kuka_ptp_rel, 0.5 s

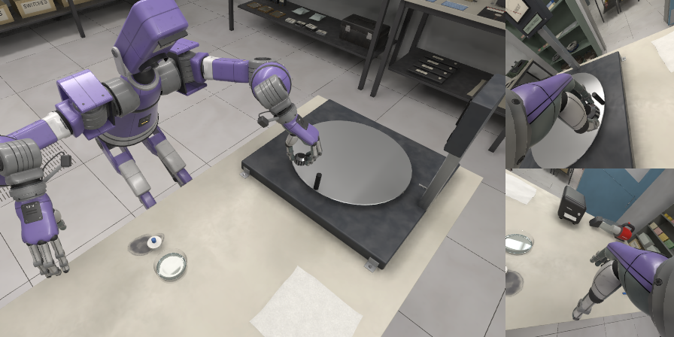R joints 102 88 -36 108 -107 92 -141, 468 -470 150, 0 0 -100, 91 -42 0, 96, tips 15 -12 123, 21 106 124, 4 106 125, -13 107 122. L joints 135 24 -75 72 56 -99 67, 678 140 154, 0 0 -100, -89 -46 0, 30, tips 15 -25 124, 22 -70 125, 4 -70 125, -12 -65 122. Torso joints 282. Camera 1046 -463 830, -47 51 -72, 72 69 2

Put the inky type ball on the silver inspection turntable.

L: PTP_REL {A1 -0.34, A2 4.18, A3 1.01, A4 -13.33, A5 -4.13, A6 4.33, A7 -7.77}
L: GRIP(15.4)
